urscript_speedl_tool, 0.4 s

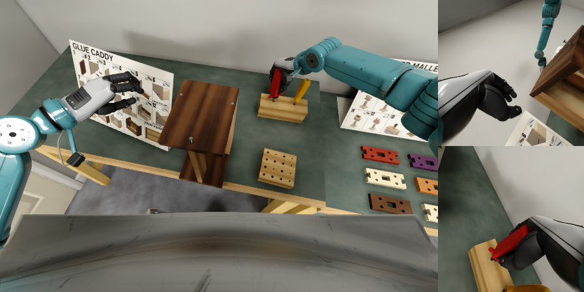R 218 520 532, 0 100 0, -35 0 94, 38, tips 15 20 124, 21 73 125, 4 74 125. L -207 353 328, 42 65 63, -62 72 -32, 21, tips 15 -29 124, 21 -64 126, 4 -65 125. Base. Head 0 62. Camera 1478, 0 88 47, 100 0 0

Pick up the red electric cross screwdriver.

speedl(in_tool([0.001, -0.001, 0.001, 0.00, 0.00, 0.00]), a=5) # right
rq_move(194) # right
set_thumb([0.000, 0.000, 0.000]) # right
set_index([0.000, 0.000, 0.000]) # right
set_middle([0.000, 0.000, 0.000]) # right
speedl(in_tool([0.000, 0.000, 0.000, 0.00, 0.00, 0.00]), a=5) # left
rq_move(199) # left
set_thumb([0.000, 0.000, 0.000]) # left
set_index([0.000, 0.000, 0.000]) # left
set_middle([0.000, 0.000, 0.000]) # left
set_base([0.000, 0.000, 0.000])
set_head([0.00, 0.00])
